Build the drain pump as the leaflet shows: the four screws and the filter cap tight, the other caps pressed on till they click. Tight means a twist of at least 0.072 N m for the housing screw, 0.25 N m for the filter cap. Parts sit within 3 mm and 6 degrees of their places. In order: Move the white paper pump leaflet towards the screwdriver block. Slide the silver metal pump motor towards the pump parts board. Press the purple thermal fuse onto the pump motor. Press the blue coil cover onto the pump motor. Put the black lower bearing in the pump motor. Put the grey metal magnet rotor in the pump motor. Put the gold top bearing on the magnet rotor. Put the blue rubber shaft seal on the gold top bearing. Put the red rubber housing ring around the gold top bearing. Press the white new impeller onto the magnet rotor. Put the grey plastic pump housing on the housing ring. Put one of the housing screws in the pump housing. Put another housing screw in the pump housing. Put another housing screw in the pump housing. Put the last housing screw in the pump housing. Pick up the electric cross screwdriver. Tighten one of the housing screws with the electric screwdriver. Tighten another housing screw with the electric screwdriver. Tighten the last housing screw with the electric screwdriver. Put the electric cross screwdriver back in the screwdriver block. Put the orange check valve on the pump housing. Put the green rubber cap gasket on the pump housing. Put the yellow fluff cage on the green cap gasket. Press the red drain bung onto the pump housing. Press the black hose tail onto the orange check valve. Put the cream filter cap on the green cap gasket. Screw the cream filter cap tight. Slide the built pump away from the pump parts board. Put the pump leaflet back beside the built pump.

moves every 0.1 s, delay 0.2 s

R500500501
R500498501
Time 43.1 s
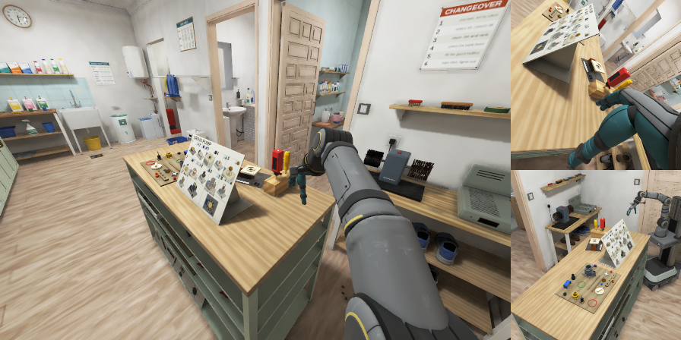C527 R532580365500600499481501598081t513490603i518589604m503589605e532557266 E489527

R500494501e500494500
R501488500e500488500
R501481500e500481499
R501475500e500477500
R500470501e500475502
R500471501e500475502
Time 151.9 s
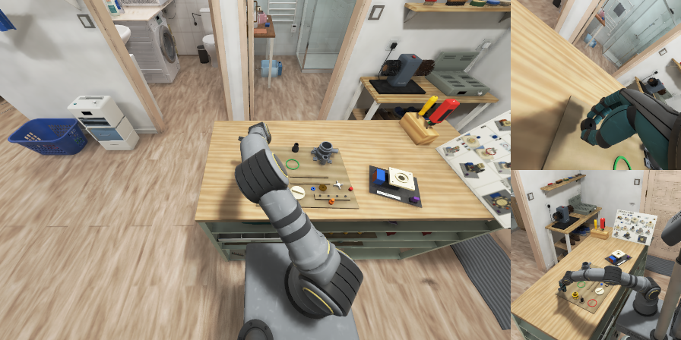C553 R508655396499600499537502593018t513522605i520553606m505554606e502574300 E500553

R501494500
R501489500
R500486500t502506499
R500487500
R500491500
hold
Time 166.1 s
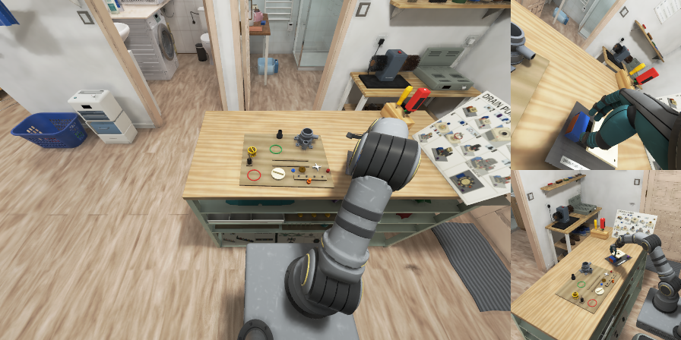C553 R605640380499600500552501585030t513518605i520560605m505560606e551560298 E500553

R438503502
R437503502
R435505502
R434506502
R433506503
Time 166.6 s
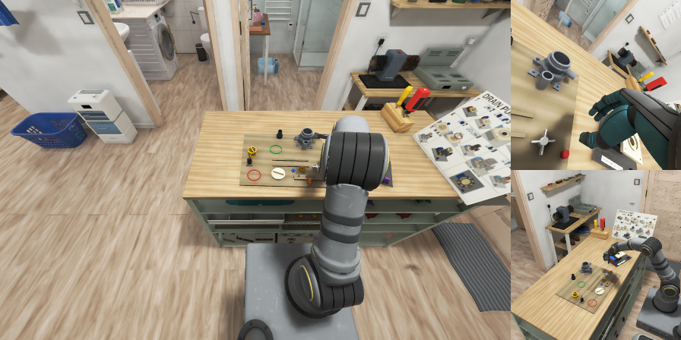C553 R576641380499600499552501585030t513518605i520560605m505560606e535556295 E500553

R434504504
R435502503
R436502502
R436503501
R436504501
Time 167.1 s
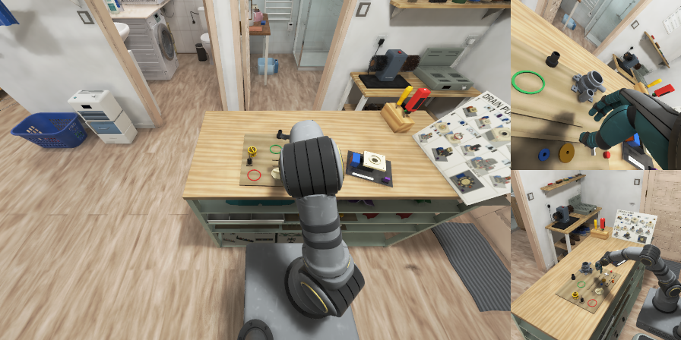C553 R547643381499600499552501585030t513518605i520560605m505560606e519558292 E500553

R436504502
R436504502
R438505502500501501500e470519494
R442506502
R449508502
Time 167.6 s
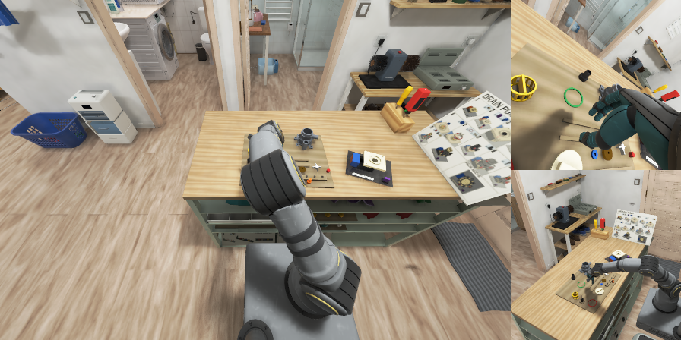C553 R521644382499600499552501585030t513518605i520560605m505560606e504563288 E500553

R456510503
R466513502
R475515502
R486511501
hold
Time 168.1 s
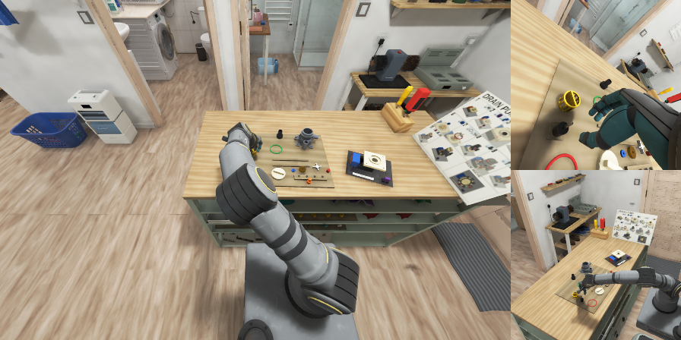C553 R496648383499600499553501585030t513518605i520560605m505560606e494572288 E500553

R500501500
hold
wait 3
R502499500
R503499500
hold
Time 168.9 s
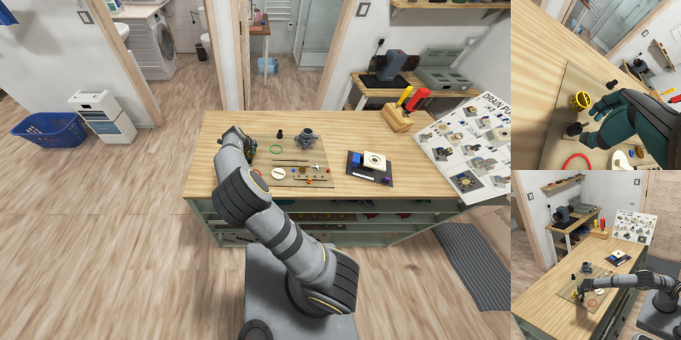C553 R492651383499600499553501585030t513518605i520560605m505560606e493574288 E500553

hold
hold
hold
R500506502
R499513502
R498518502
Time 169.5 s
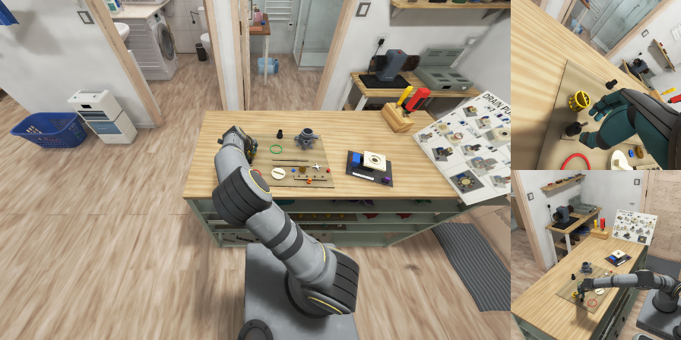C553 R492651383499600499553501585030t513518605i520560605m505560606e493574288 E500553

R498518502
R500517501
R501515500
R502511500
hold
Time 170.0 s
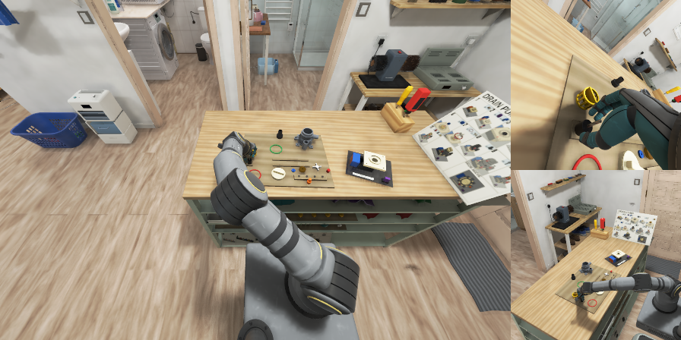C553 R491659384499600499553501585030t513518605i520560605m505560606e491578290 E500553

hold
hold
Rt500503500i500497500m500496500
R501498500t500506500i500495500m500494500
Ri500495500m500494500
Rt500505500i500495500m500494500
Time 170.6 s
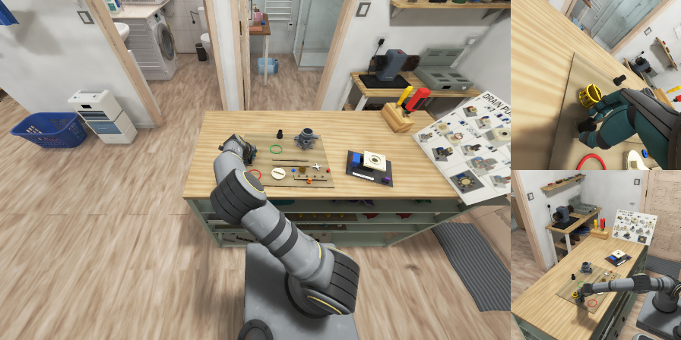C553 R492661384499600499553501585026t513520605i520558605m505558606e490579291 E500553

Rt500505500i500495500m500494500
Rt500501500i500494500m500499499
Rt500505498i500498499m500497498
Rt501511496i499497498m500495497
Rt501512496i499497498m500494498
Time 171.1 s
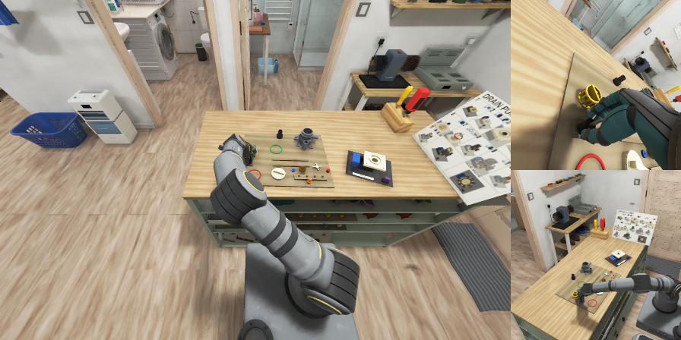C553 R492660384499600499553501585017t513523605i520553606m505553606e491579291 E500553

Rt501511497i499496499
Ri499495499
R501497500
R501495500
R501491500
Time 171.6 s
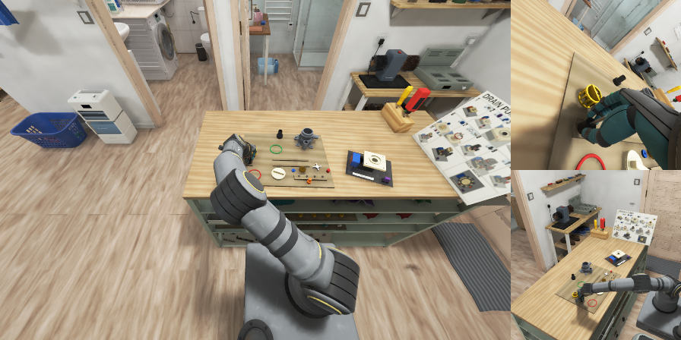C553 R492660384499600499553501585016t513525604i520553605m506553606e491579291 E500553

R501488500
R502483501
R502480501
R502480500
R500482499
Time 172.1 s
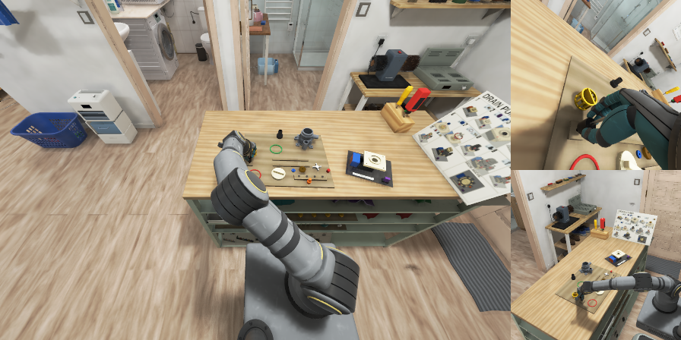C553 R492656384499600499553501585016t513525604i520553605m506553606e491577290 E500553

R500489499
hold
R501498500
hold
hold
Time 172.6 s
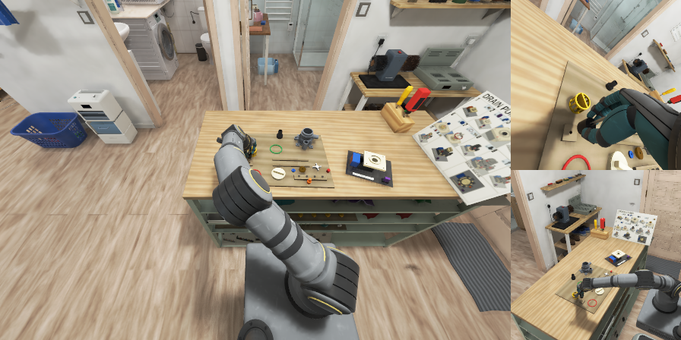C553 R492650383499600499553501585016t513525604i520553605m506553606e493574288 E500553

R510493500
R521487500
R538484499
R552486499500501500500
R562491498500502500500
R566495497500503500500i499494498
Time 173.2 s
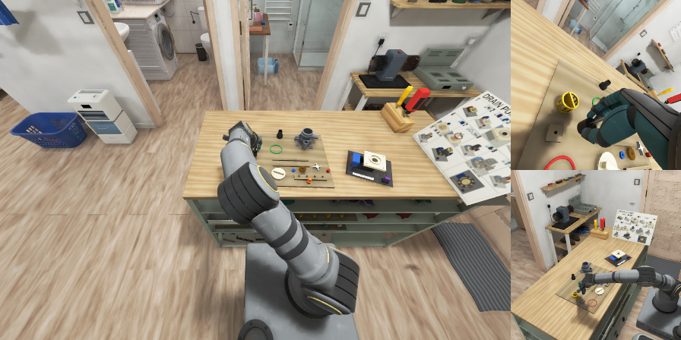C553 R498647383499600499553501585016t513525604i520553605m506553606e496570288 E500553

R567497497500503500500t501512497m499493497
R567497497500503500500t501514496i499493498m499492497
R567498498500503500500
R568499498m500493497
R568499498500502500500t500509498i499495499m500495498
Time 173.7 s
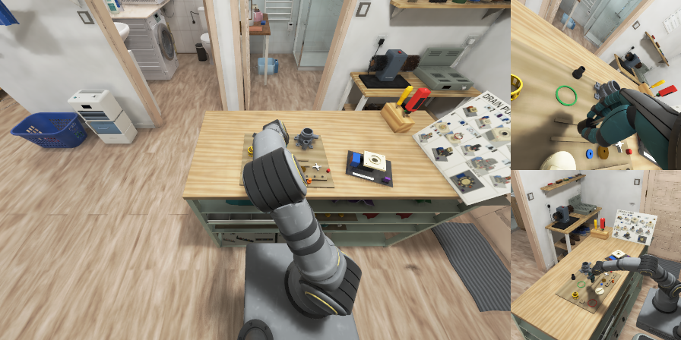C553 R526644382498600500556501583015t513525604i520553605m505552605e506562289 E500553

R567498498500502500500
R566497498501503500500
R566497498
R565498498500502499500
R565499498500502500500
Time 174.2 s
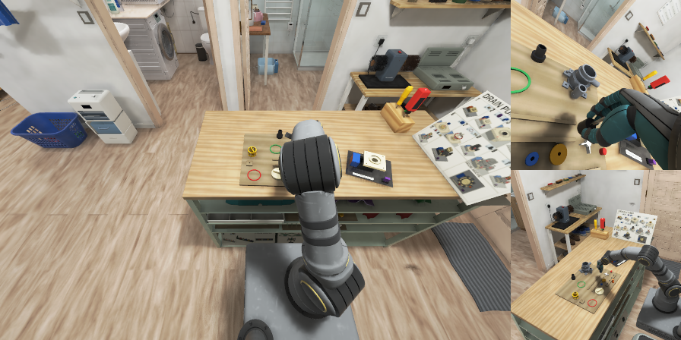C553 R558644382498600500559501581016t513524605i520552606m505552606e520559294 E500553

R565499498500502500500
R565499498501502500500
R565498498501502500500
R565498497501503500500
R565498497t501511497i499495498
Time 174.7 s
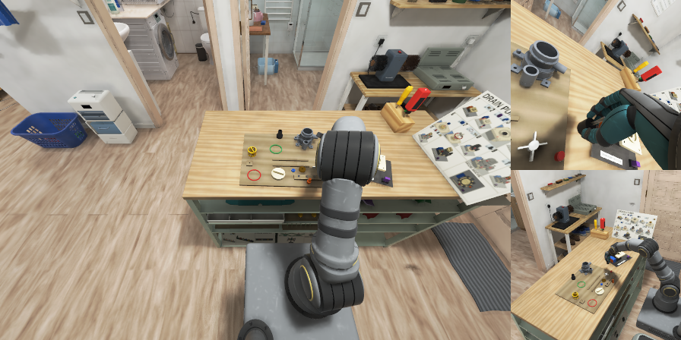C553 R587643381499600500561501579015t513524605i520552606m505552606e536559298 E500553

R565499497500503500500t501512497i499494498
R563501497500503500500t501511497i499495498
R559502497501503500500t501512497
R552503497501502500500t501513496i498494498m500494498
R545505498t501514496i498493498
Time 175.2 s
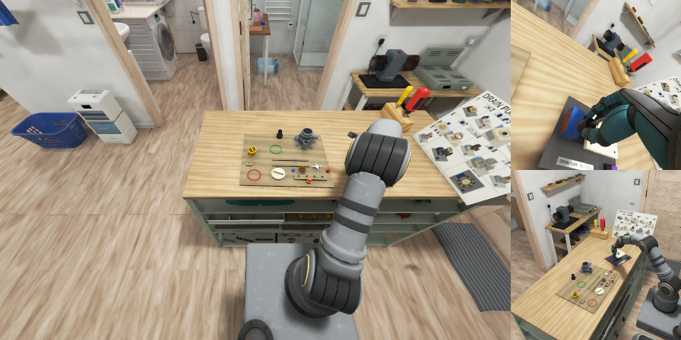C553 R615643380498600500565501576015t513525605i520552605m505552606e553564302 E500553

R534509499
R524511500t500509497i499495498m501495498
R513509500
hold
hold
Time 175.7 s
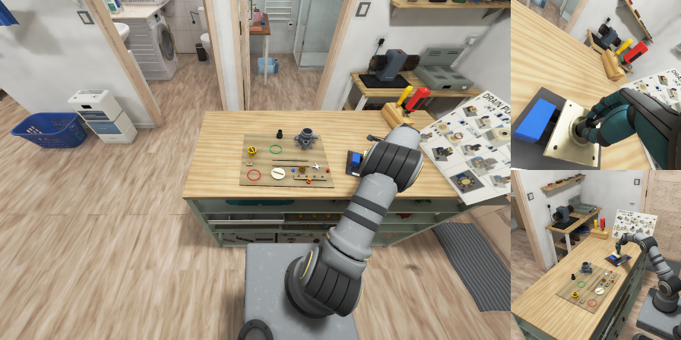C553 R632646379498600501565501576016t513525604i520553605m505553606e565572304 E500553

hold
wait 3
R499499500
hold
hold
hold
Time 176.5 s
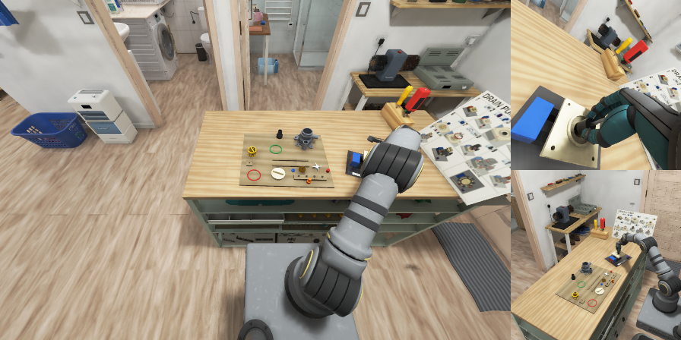C553 R633647379498600501566501576016t512524604i520553605m506552606e566573305 E500553

R500502500499500500500
R500504500
R500505500
R501504500
R501504500
R501503500t502510498
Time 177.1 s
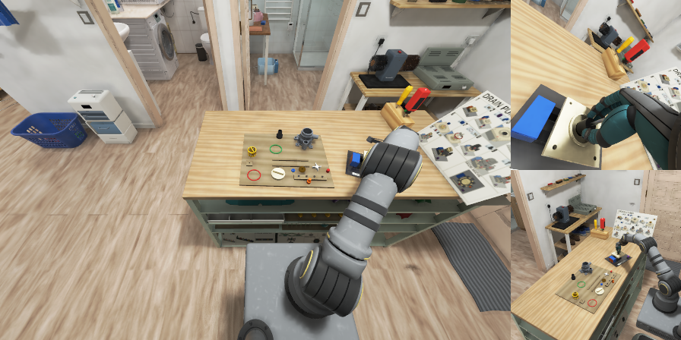C553 R633649379498600500565501576016t512524604i520553605m506552606e566574305 E500553

R500503500
R499503500
hold
hold
hold
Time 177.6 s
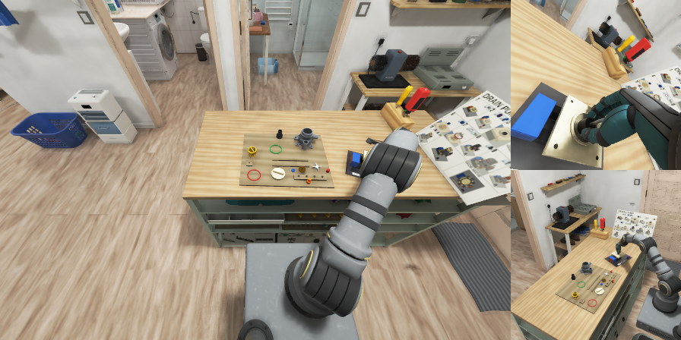C553 R633650379498600500566501576016t513524605i520553605m506552606e567574305 E500553

R500502500499500500500
R500505500
R500506501
R500505501
R500503500500500499500
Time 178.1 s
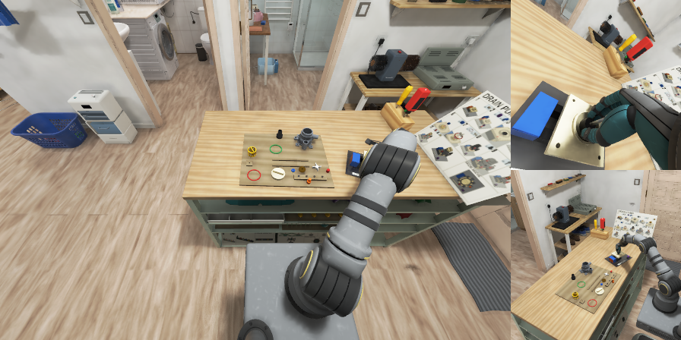C553 R633652379498600499566502576016t513524605i520553605m506552606e567575306 E500553

hold
Rt500511497m499496498
hold
hold
hold
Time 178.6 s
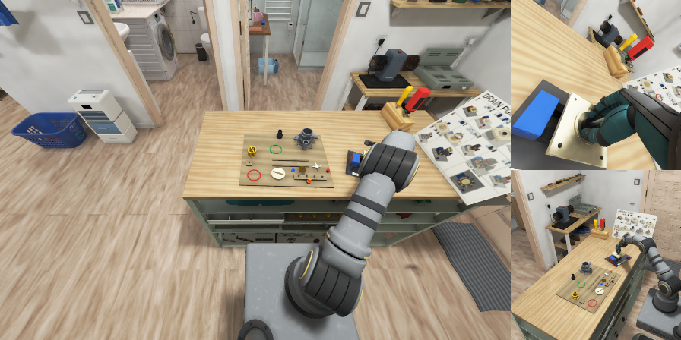C553 R633653379499600499565501576016t513524605i520553605m505552605e567575306 E500553

hold
R501501500
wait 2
Rt500508498i500496499m500497499
Rt500503500i500499500m500499500
Rt500499500i500501500m500501500
Rt500499500i500501500m500502500
Rt500498500i500502500m500503500
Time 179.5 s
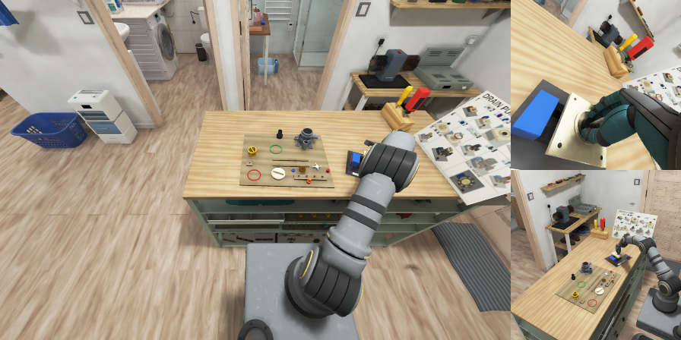C553 R633653379499600499566501576016t513524605i520553605m505552605e567575306 E500553

Rt500497500i500503500m500503500
Rt500496500i500504500m500505500
Rt500495500i500505500m500505501
Rm500506501
Rt499494501i500505501m500506502
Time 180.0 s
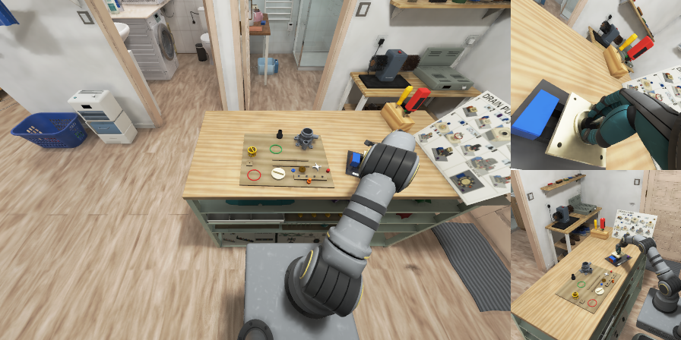C553 R633653379499600499566501576018t513523604i520554605m505553604e567575306 E500553

R501500500t499493501i500506501
R501495501t499492500m500507502
R501489501i500506501
R501482501t499491500i501506501m500507502
R501479501t500498501i500501501m500502501
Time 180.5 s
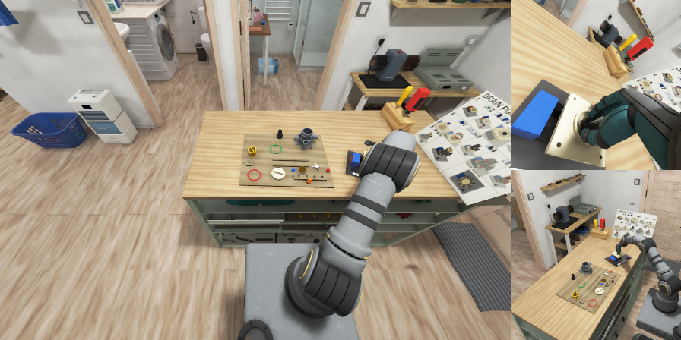C553 R633652379499600499566501576020t513523604i519556604m505555604e567575306 E500553

R500483500t500503501i500497500m500498500
R500491500t500505500m500497499
hold
hold
hold
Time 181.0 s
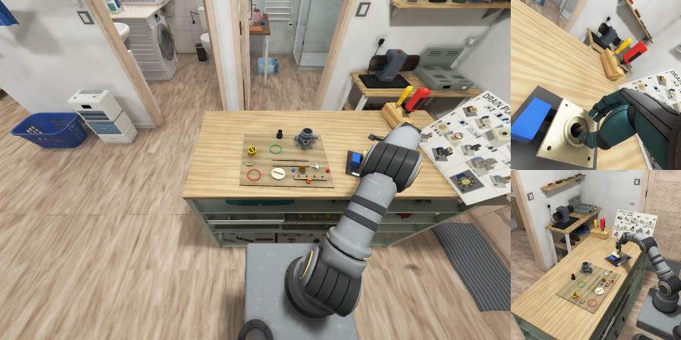C553 R633645379499600499566501576027t513519605i519558605m505559605e566573305 E500553

R491495499t500494500i501507500m500506500
R481490498500501500500t500493500m500507500
R470489497500504500500i500506500
R464493497500508500500
R464499498499512501500
R467502499499516501500
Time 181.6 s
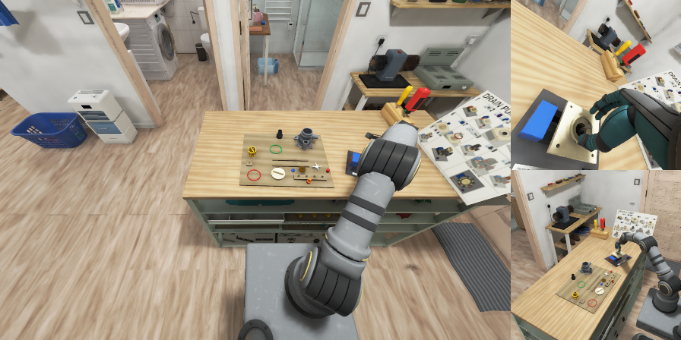C553 R628643379499600499567501574038t512514604i520565605m505564605e561569304 E500553

R468503500500519500500
R465504500500520500500
R459505498500520500500
R453505496499520500500e447507507
R450505495499520499500
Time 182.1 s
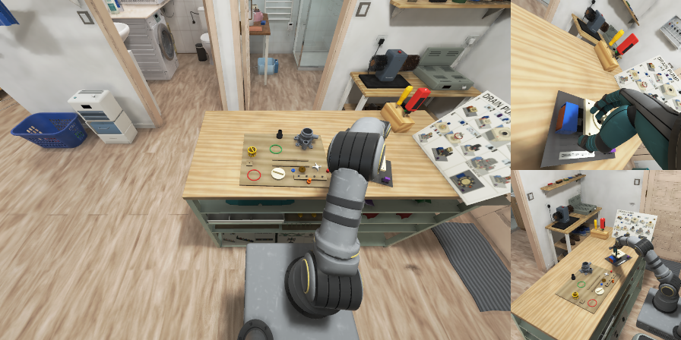C553 R612643378498600500583502556039t512513604i520565605m505565605e544566307 E500553

R448505496500520499500
R447506496500520500500
R447507496500520500500
R448507496499520500500
R450507497499520500500
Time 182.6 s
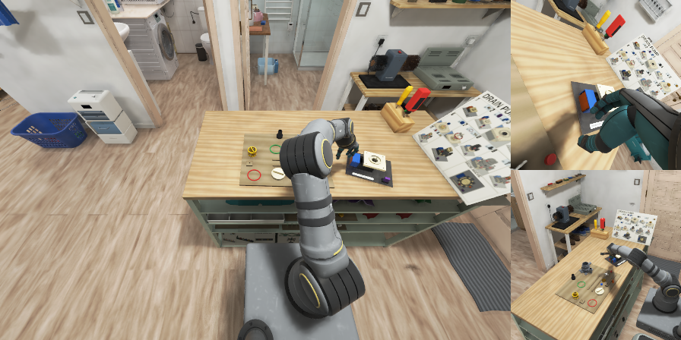C553 R593646376499600501595501532040t512513604i520565605m505565605e522570308 E500553

R457507497499520500500
R464507497500520500500
R469507498500520501500
R472508498500520501500
R471509498499514501500
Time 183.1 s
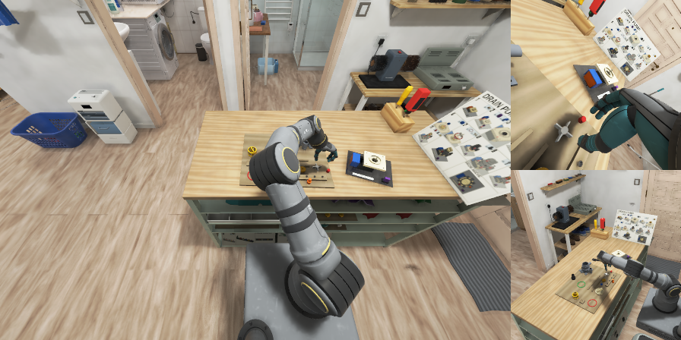C553 R569649374499600501600501498040t512513604i520565605m505565605e508577307 E500553

R469511498
R471514499
R477516499500500500500
R487512499
hold
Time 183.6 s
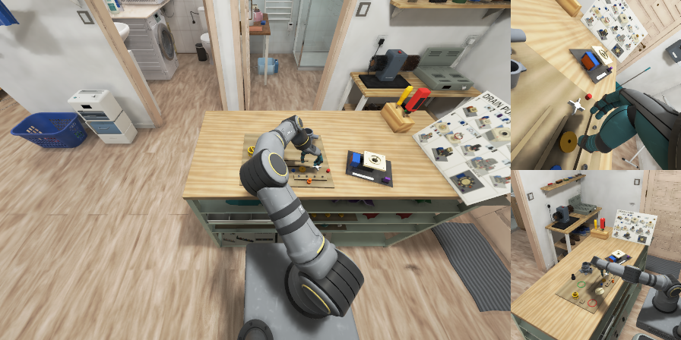C553 R557653373499600501598501480040t512513604i520565605m505565605e503582307 E500553

hold
hold
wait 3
R502499501
hold
hold
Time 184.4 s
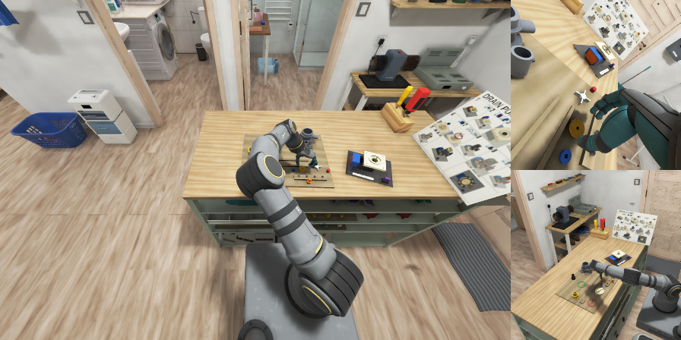C553 R552656373499600501598501480040t512513604i520565605m505565605e501584306 E500553

hold
R500507500
R500514501
R500518501
R501517501
R501515500
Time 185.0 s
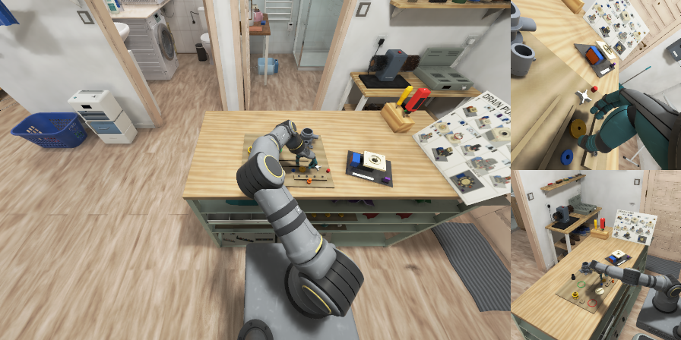C553 R552658373499600501598501480040t512513604i520565605m505565605e501585307 E500553

R501513500
hold
R501504500
hold
hold
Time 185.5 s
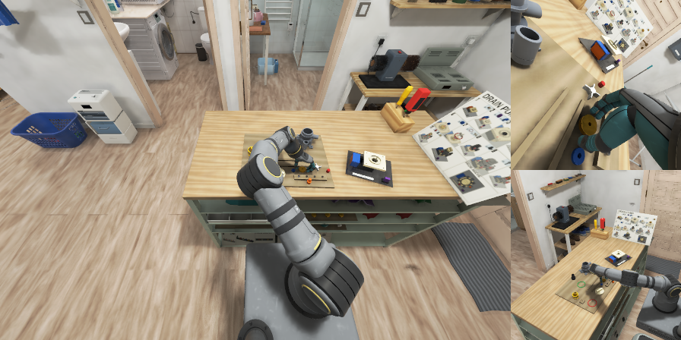C553 R552665374499600501598501480040t512513604i520565605m505565605e501588309 E500553

hold
R501499501t500503500i500497500m500497500
Rt500506500i500495500m500495500
R501499501
Rt500504500i500495500m500495500
R501498501t500504500i500495500m500495500
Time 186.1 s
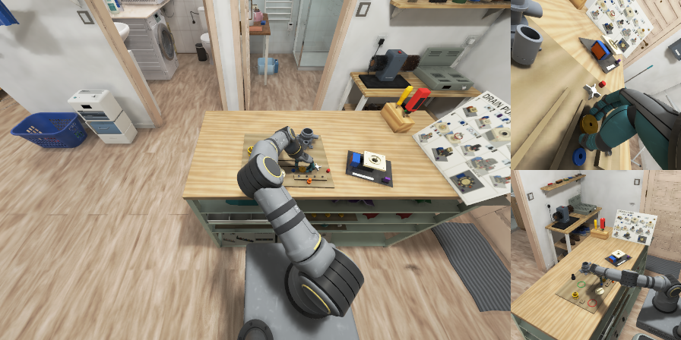C553 R552665374499600501598501480032t513517604i520562605m505562605e501588309 E500553

R501495500i500495500m500495500
R501491500t501500500i500499500m501500500
R501488500t500505499i500499499m500499499
R501484500t501509498i500497499m500497498
R501481499
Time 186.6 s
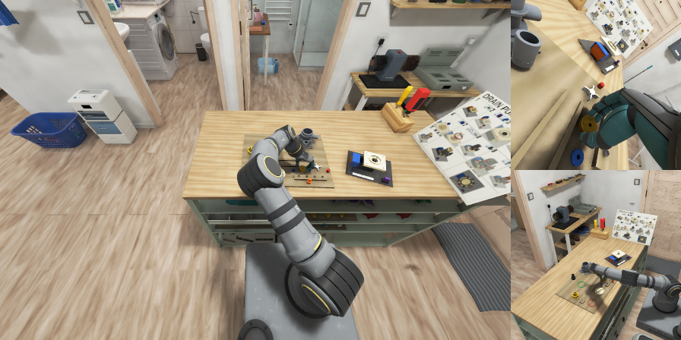C553 R552664374499600501598501480027t513518605i520558606m505558606e501587309 E500553

R501480499i499496499m500496499
R501482499
R501488500
R500494500
hold
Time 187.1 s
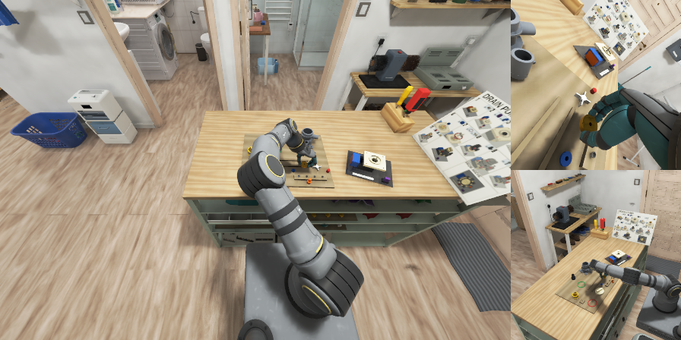C553 R552655374499600501598501480025t513520604i520558605m505557605e502584307 E500553

hold
hold
R509492500
R519485501
R535481502500497500500
R547482504500493500500
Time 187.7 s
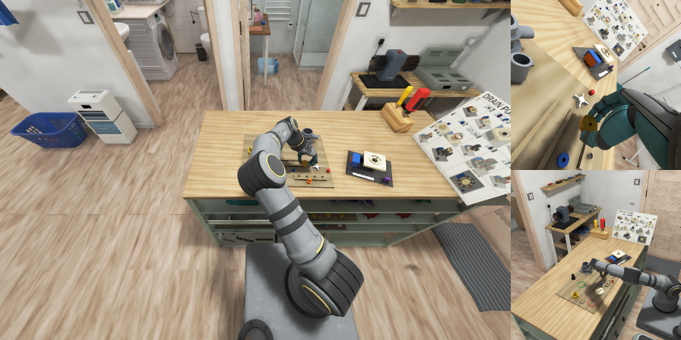C553 R554653374499600501598501480025t513520604i520558605m505557605e502583306 E500553

R557486504500488500500
R561489503500485500500e526490508
R564491502500485500500e529491508
R565491502501487500500e533492509
R565492502501488500500
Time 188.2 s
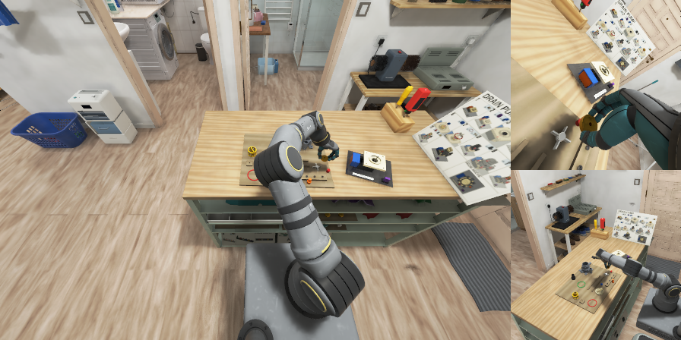C553 R576647375498600501600502494025t513520604i520558605m505557605e511578309 E500553

R564492502501488500500
R563492503501487500500
R563491504501487500500
R562492505501485500500
R559493505501483500500
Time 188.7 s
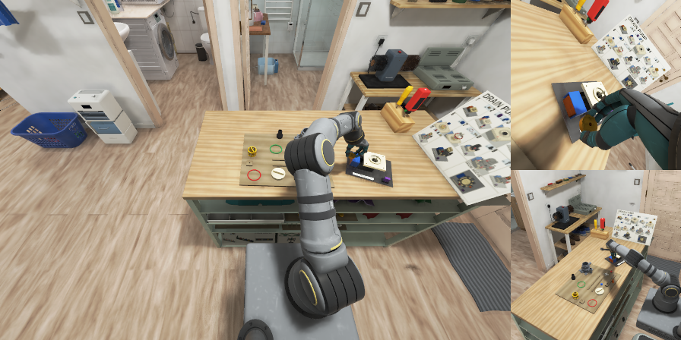C553 R604643376498600501599502514025t513520604i520558605m505557605e528575313 E500553

R553496505501486500500
R546499504501492500500
R535506503
R524510502
R513509502
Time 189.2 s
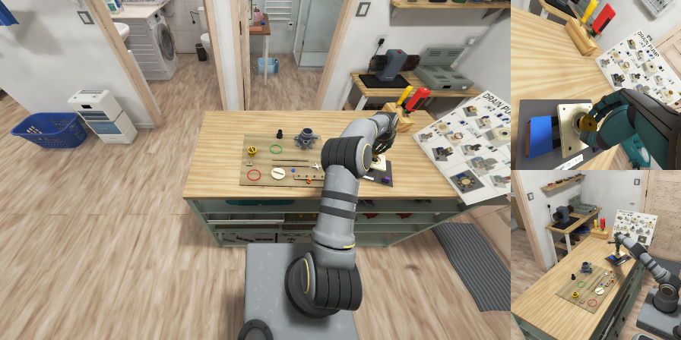C553 R628642379497600500595503532025t513520604i520558605m505557605e548577314 E500553

Rt499507498
hold
hold
hold
hold
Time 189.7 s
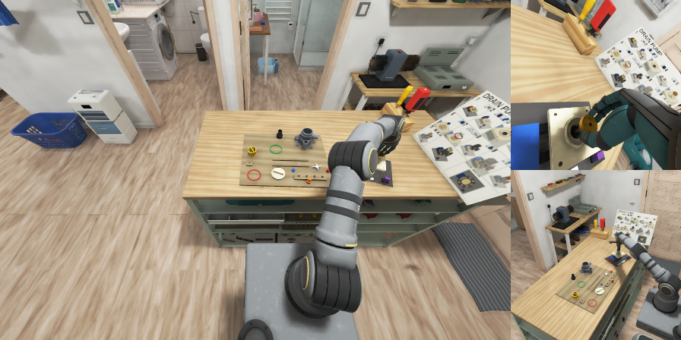C553 R633644379497600501595502532025t512520604i520558605m505557605e554581315 E500553

hold
R499499500
Rt501508499
hold
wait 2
R500502499
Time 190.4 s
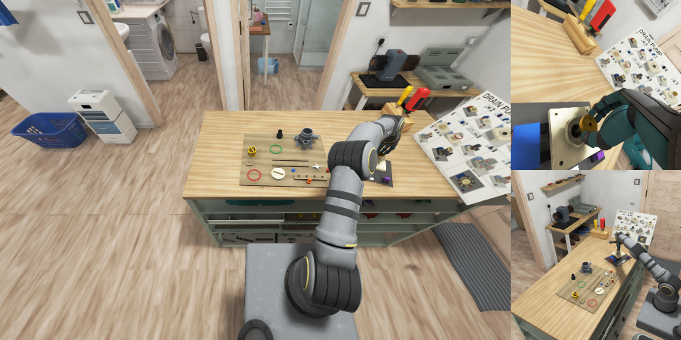C553 R632644379497600501595502532025t512520604i520558605m505557605e554580315 E500553

R500503498501499500500
R500504498
R501504498501500500500
R501504499
R500504500
R500503501
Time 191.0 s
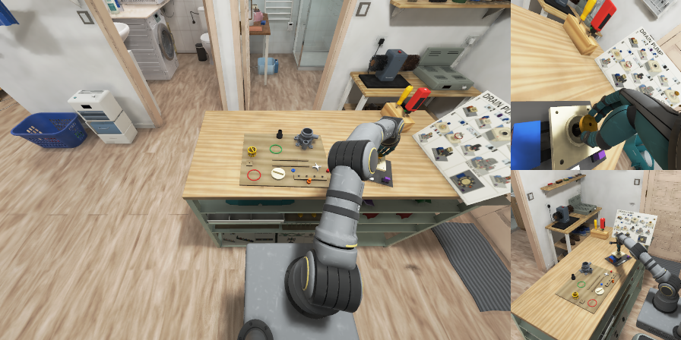C553 R633646379497600502594502533025t512520604i520558605m505557605e553580315 E500553

Rt502508498
hold
hold
R500504500
R500508500
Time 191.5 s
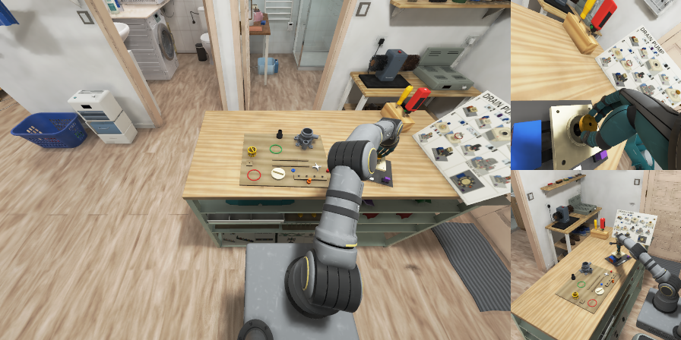C553 R633647379497600502595502532025t513520604i520558605m505557605e554580315 E500553

R500511500
R500511501
hold
hold
R500500500
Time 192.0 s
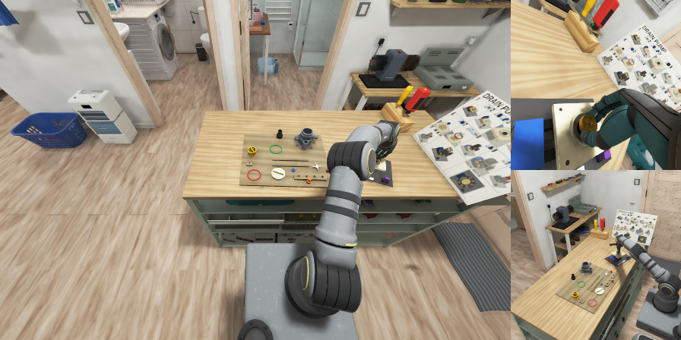C553 R633650379497600502595502532025t513521604i520558605m505557605e554582316 E500553

hold
hold
R500499499
hold
hold
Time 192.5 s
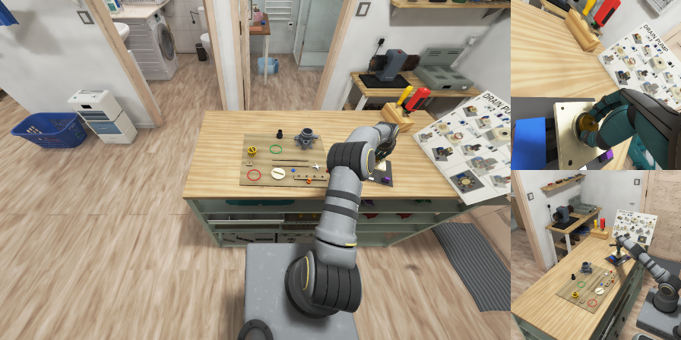C553 R633651379497600502595502532025t513521604i520558605m505557605e554582316 E500553

hold
Rt500505499i500497499m500498499
Rt500502500i500499500m500499500
Rt500499500i500501500m500501500
Rt500499500i500501500m500501500
Rt500498500i500502500m500502500
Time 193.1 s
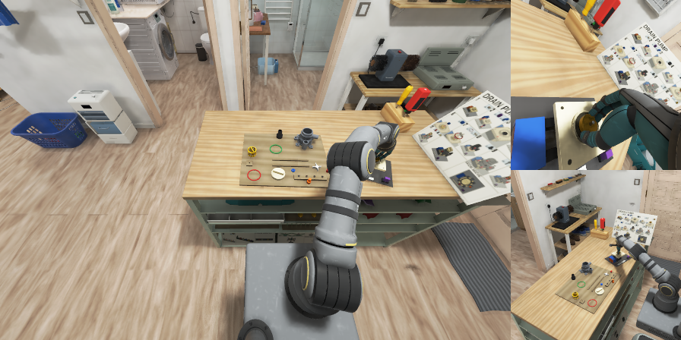C553 R633651379497600502595502532025t513520604i520558605m505557605e554582316 E500553

Rt500497500i500503500m500504500
Rt500496500i500504500m500505500
hold
hold
Ri500501500m500501500
